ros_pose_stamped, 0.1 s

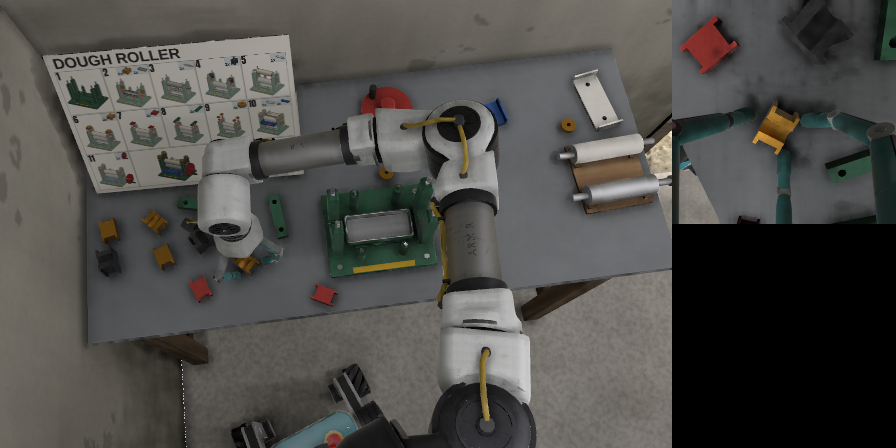R 466 -66 16, 0 0 -100, 43 -90 0, 50, tips 0 -40 199, 23 13 200, -23 13 200. Base. Camera 108 -70 1179, 28 -14 -95, -46 -89 0
pose: {position: {x: 0.4661, y: -0.0658, z: 0.0158}, orientation: {x: -0.976, y: -0.218, z: 0.001, w: 0.000}}
gripper: {position: 0.0496}
thumb: {thumb_x: 0.0000, thumb_y: -0.0399, thumb_z: 0.1993}
index: {index_x: 0.0234, index_y: 0.0135, index_z: 0.1996}
middle: {middle_x: -0.0231, middle_y: 0.0133, middle_z: 0.1997}
base: {forward: 0.0000, left: 0.0000, turn_left: 0.000}

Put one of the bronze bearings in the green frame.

pose: {position: {x: 0.4666, y: -0.0651, z: 0.0114}, orientation: {x: -0.976, y: -0.218, z: 0.000, w: 0.001}}
gripper: {position: 0.0498}
thumb: {thumb_x: 0.0000, thumb_y: -0.0400, thumb_z: 0.1992}
index: {index_x: 0.0231, index_y: 0.0134, index_z: 0.1995}
middle: {middle_x: -0.0229, middle_y: 0.0131, middle_z: 0.1996}
